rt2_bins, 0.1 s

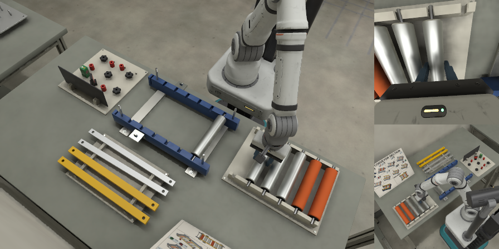R 404 265 858, 0 0 -100, 2 -100 0, 37. Base. Camera 910 269 1722, -46 -29 -84, -56 83 2

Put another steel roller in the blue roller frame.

0 128 128 138 128 128 128 192 128 128 128
